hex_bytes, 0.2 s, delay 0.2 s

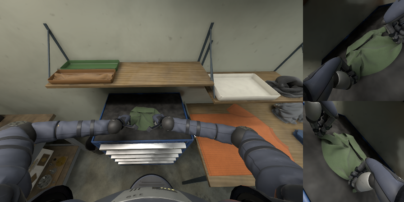R 33 664 351, -1 100 1, -39 -2 92, 0, tips 15 37 125, 21 50 126, 3 48 125, -12 47 121, -27 49 109. L -160 652 341, 0 100 2, -9 2 -100, 0, tips 11 -42 124, 20 -48 125, 4 -50 126, -13 -47 121, -28 -49 109. Base. Head 0 49. Camera 1645, 0 75 66, 100 0 0

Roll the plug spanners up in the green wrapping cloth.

7D68467547AF7FF84FFFF8008008008008008008008008008008008008008008007B57B57628647F4818FFF800800800800800800800800800800800800800800800800800800800800
